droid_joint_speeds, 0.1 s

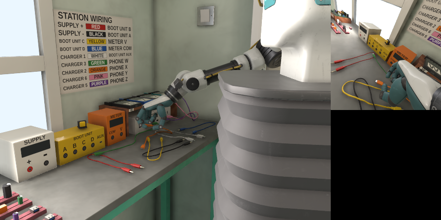R joints -29 55 109 50 -27 21, 362 -390 65, 11 28 -96, 99 -2 11, 9, tips 18 30 107, 18 64 108, 7 44 74, -10 40 66, -21 39 59. Torso joints 434. Base. Camera 183 537 361, 13 -97 -23, -99 -13 0

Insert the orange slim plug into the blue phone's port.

[-0.04, 0.02, 0.04, -0.07, 0.03, 0.08, 0.91, 0.000, 0.000, 0.000, 0.000, 0.000, 0.000, 0.000, 0.000, 0.000, 0.000, 0.000, 0.000, 0.000, 0.000, 0.000, 0.000, 0.002, -0.002, 0.01]
